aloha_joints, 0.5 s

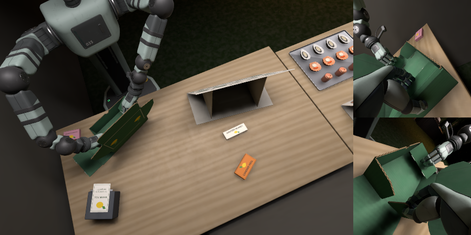R joints 119 17 -8 78 -41 -42 -96, 533 -237 846, 16 -6 -99, -20 98 -9, 1, tips 12 30 104, 18 43 104, 4 45 105, -11 46 103. L joints 117 14 41 111 5 2 -70, 433 -36 847, 2 -4 -100, -28 96 -5, 48, tips 12 -9 104, 17 -70 106, 3 -70 104, -10 -68 102. Torso joints 685. Base. Camera 928 -10 1732, -33 15 -93, 54 84 -6
[2.042, 0.237, 0.714, 1.929, 0.087, 0.029, -1.223, 0.60, 0.012, -0.009, 0.104, 0.017, -0.070, 0.106, 0.003, -0.070, 0.104, -0.010, -0.068, 0.102, 2.073, 0.303, -0.133, 1.367, -0.723, -0.728, -1.673, 0.01, 0.012, 0.030, 0.104, 0.018, 0.043, 0.104, 0.004, 0.045, 0.105, -0.011, 0.046, 0.103, 0.685, 0.000, 0.000, 0.000]

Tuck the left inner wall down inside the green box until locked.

[2.042, 0.237, 0.714, 1.929, 0.088, 0.029, -1.222, 0.60, 0.012, -0.009, 0.104, 0.017, -0.070, 0.106, 0.003, -0.069, 0.105, -0.010, -0.068, 0.102, 2.079, 0.303, -0.142, 1.387, -0.727, -0.704, -1.690, 0.00, 0.014, 0.048, 0.097, 0.017, 0.036, 0.102, 0.004, 0.038, 0.102, -0.010, 0.042, 0.101, 0.685, 0.000, 0.000, 0.000]
